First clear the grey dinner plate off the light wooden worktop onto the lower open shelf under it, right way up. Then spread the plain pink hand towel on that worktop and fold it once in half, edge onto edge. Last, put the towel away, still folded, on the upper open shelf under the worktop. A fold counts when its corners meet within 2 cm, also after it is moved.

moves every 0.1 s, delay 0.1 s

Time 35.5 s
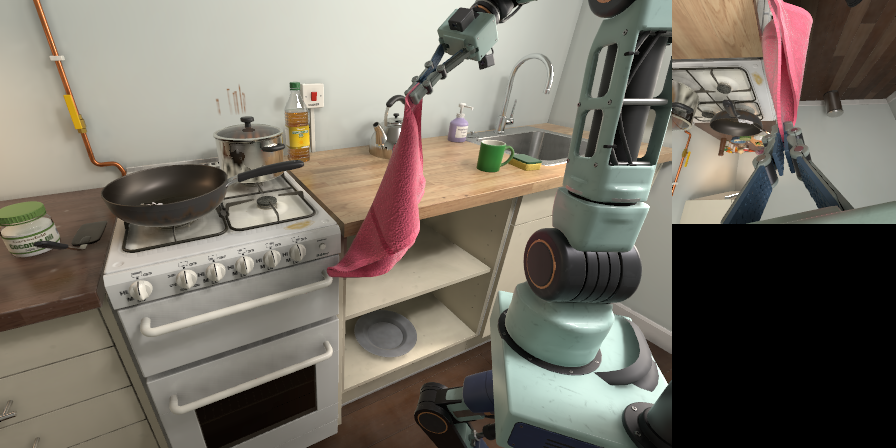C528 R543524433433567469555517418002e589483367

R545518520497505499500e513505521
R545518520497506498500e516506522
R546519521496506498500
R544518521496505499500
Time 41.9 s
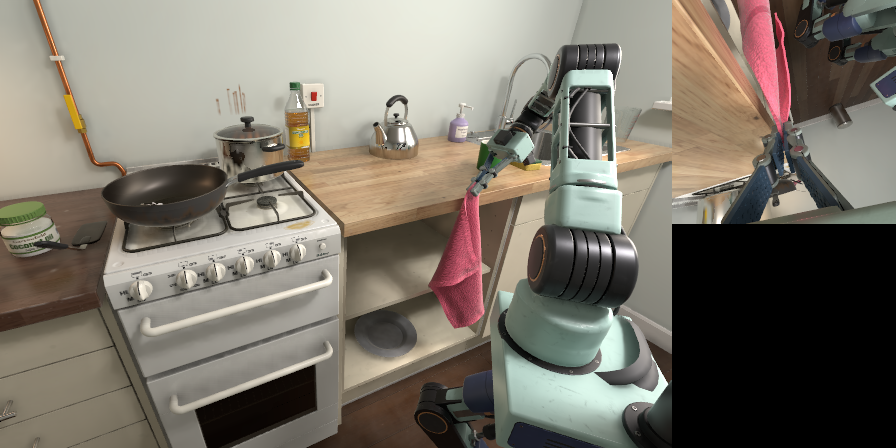C528 R596591470437570466543495410002e611513416

R479501532509501504500
R479500531508501504500
R479501531508501504500
R478500532509500504500
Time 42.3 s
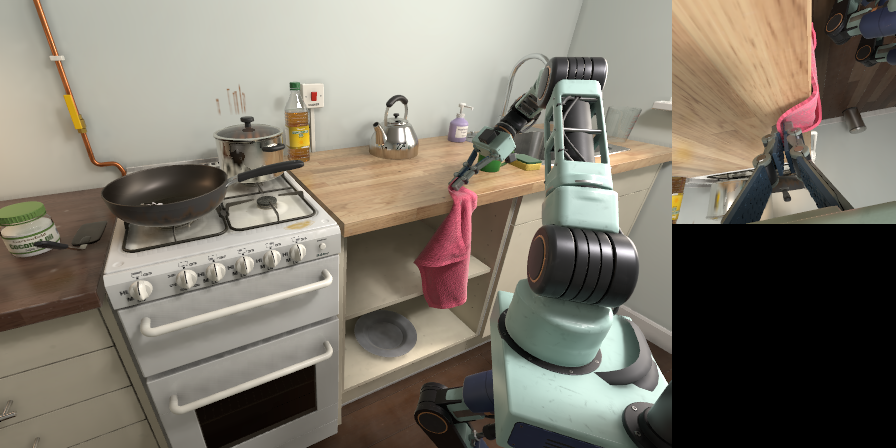C528 R588592484433570475543508410002e610518420

R478500531509500504500
R477500529508501504500
R476500527508501504500
R474500526508501503500
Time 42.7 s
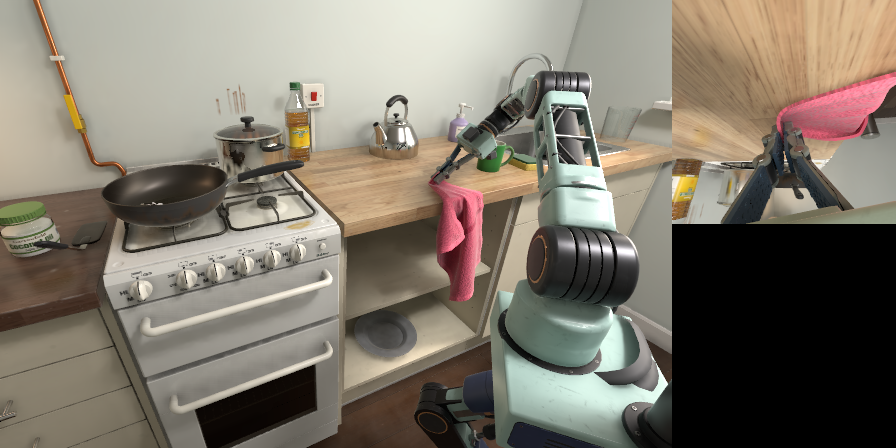C528 R578592497429569483542521412002e608524425

R473500525508501503500
R472500523508500504500
R470500520508500504500
R469500518509501504500
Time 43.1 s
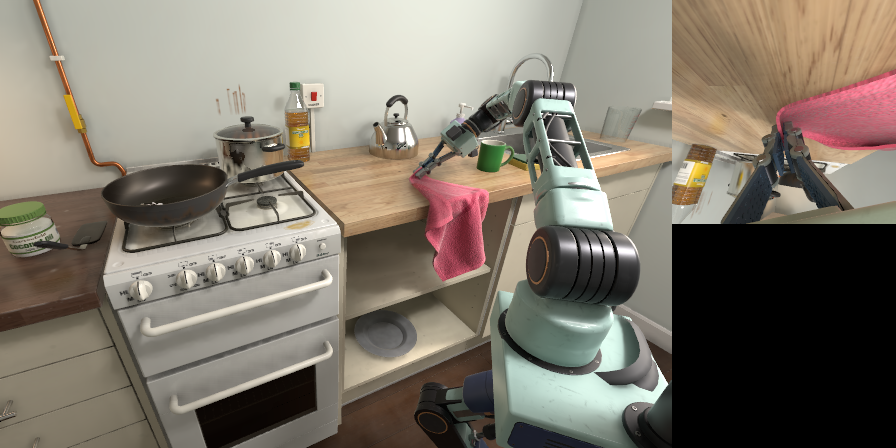C528 R565592508426567490541533415002e604529429

R467500516509501504500
R466500515508500504500
R466501513508500503500
R465500511509499502500
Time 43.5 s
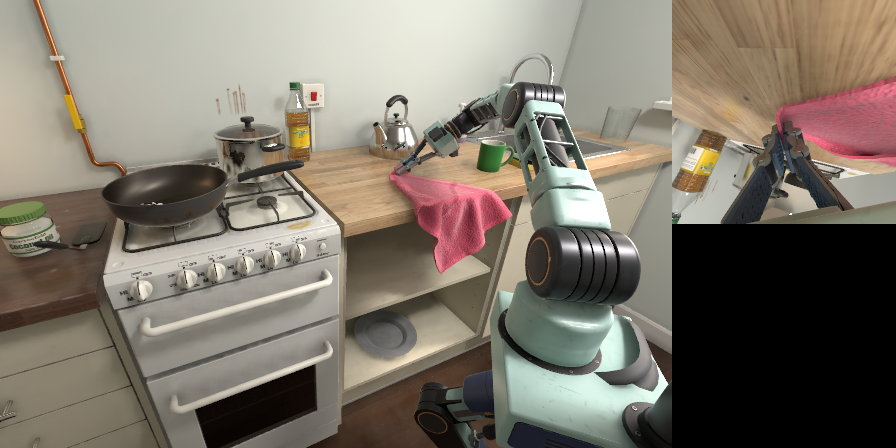C528 R551593515422563498538545419002e600530430

R464500508510498501500
R464500505510497499500
R464500503511496498500
R465500500512495497500
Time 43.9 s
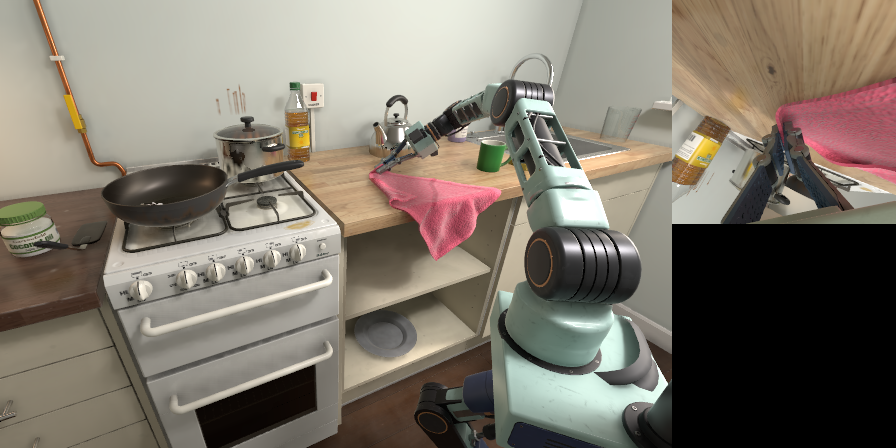C528 R535593518422562504540556427002e594528430

R465500497512494495500
R464499495513493494500
R464500493514492492500
R464500492514492492500
